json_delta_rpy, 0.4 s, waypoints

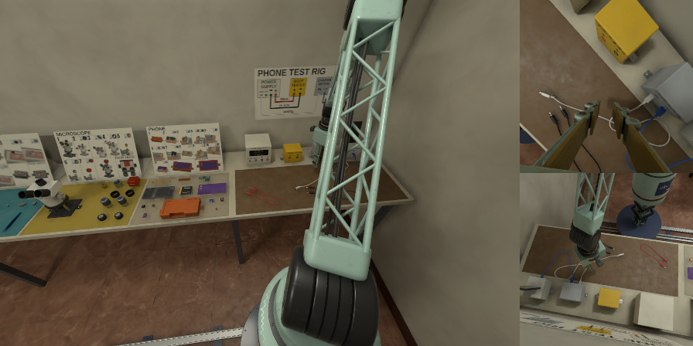R 435 -686 92, 1 -1 -100, 6 -100 1, 32. Base. Camera 40 154 831, 53 -49 -69, -68 -73 0

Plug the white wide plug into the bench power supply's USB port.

{"arm": {"position": {"x": -3.5, "y": 80.4, "z": -4.5}, "rotation": {"roll": 0.9, "pitch": 0.4, "yaw": 33.2}}, "base": {"forward": -0.1, "left": -0.1, "turn_left": 0.0}}
